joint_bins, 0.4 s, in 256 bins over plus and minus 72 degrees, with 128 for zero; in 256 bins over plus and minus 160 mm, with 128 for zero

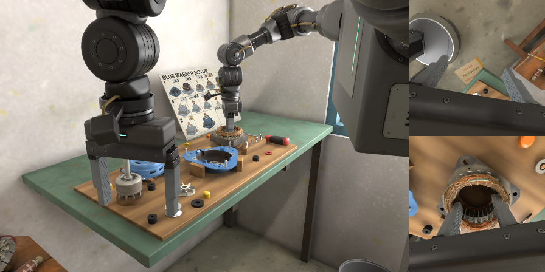R joints 98 63 -124 100 -63 -1 -74, 448 -489 72, 0 0 -100, 33 -94 0, 52. L joints 116 40 -120 129 -67 7 86, 421 270 204, 0 0 -100, 100 0 0, 96. Torso joints 767. Base. Camera 218 611 430, 27 -91 -32, -96 -28 -1

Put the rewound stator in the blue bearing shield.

133 129 130 134 121 128 137 150 128 129 128 129 128 128 128 223 128 128 128 128
